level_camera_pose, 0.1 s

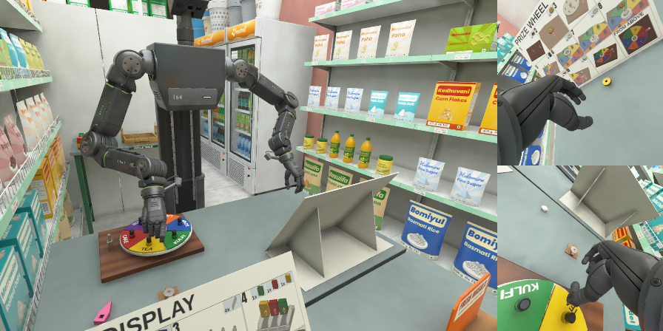R -238 440 627, -1 100 0, 36 1 -93, 24, tips 13 14 90, 14 64 91, 5 36 61, -8 34 55, -18 33 49. L 195 419 954, 0 100 0, -71 0 70, 31, tips 13 -17 105, 20 -61 106, 6 -61 106, -9 -34 56, -18 -33 50. Base. Camera 540, 1 32 95, 100 -3 0
R441610407499600500536501407024t500500500i500500500m500500500r500500500l500500500 L549605489500600500429500570031t500500500i500500500m500500500r500500500l500500500 B500500500

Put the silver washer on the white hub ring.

R447616393500600500543500410021t500502499i500499499m500500501l501500501 Lt501500500
